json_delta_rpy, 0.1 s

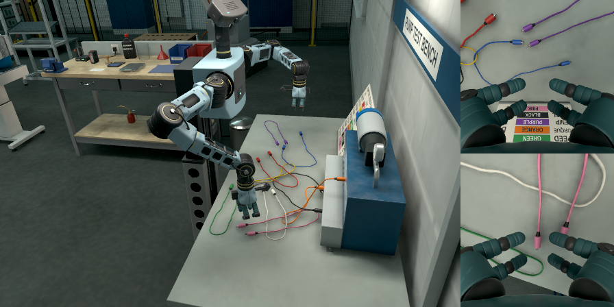R 229 -438 48, 0 1 -100, 50 -87 0, 29, tips 19 -23 109, 19 23 109, -19 23 110, -19 -23 109. L 351 237 185, 0 0 -100, 1 100 0, 29, tips 19 23 109, 19 -23 110, -19 -23 110, -19 23 110. Base. Camera 482 -1443 917, -25 83 -50, 97 25 -6

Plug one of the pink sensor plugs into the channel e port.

{"right": {"position": {"x": 1.6, "y": 0.1, "z": -12.8}, "rotation": {"roll": 0.0, "pitch": 0.1, "yaw": -1.5}, "grip": 0.24, "thumb": {"thumb_x": 0.0, "thumb_y": 2.5, "thumb_z": -0.5}, "index": {"index_x": 0.0, "index_y": -1.6, "index_z": -1.8}, "middle": {"middle_x": 0.0, "middle_y": -3.4, "middle_z": -2.1}, "ring": {"ring_x": 0.0, "ring_y": 2.6, "ring_z": -0.8}}, "left": {"position": {"x": -0.3, "y": 0.1, "z": 0.1}}}
